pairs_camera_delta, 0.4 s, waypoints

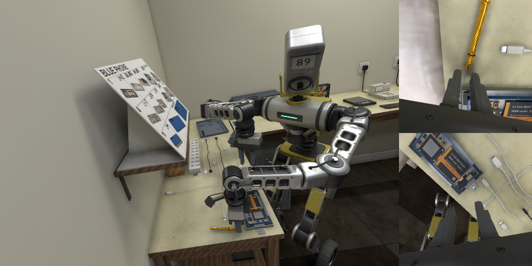R 190 113 762, 17 90 41, -87 -6 49, 30. L 137 326 674, 17 90 40, 17 -43 89, 15. Base. Camera 612, -17 -90 -41

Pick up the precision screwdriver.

R: position x=+0 y=+0 z=+0 | L: position x=+1 y=+6 z=+3 rotation rx=+0.0 ry=+0.0 rz=+0.1 grip=-5 | base forward=+0 left=+0 turn_left=+0.0
